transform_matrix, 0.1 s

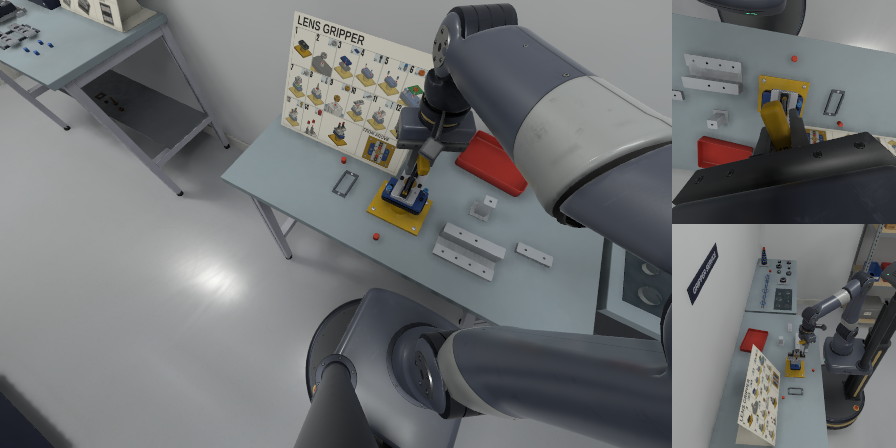R 343 205 219, 1 0 -100, -43 90 0, 17. Base. Head 30 64. Camera -6 185 611, 38 22 -90, 50 -87 0
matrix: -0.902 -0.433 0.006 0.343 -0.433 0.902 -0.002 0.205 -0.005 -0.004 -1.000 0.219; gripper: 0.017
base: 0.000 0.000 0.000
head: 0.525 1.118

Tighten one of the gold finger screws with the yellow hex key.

matrix: -0.926 -0.377 0.006 0.343 -0.377 0.926 -0.003 0.206 -0.004 -0.005 -1.000 0.216; gripper: 0.000
head: 0.523 1.117
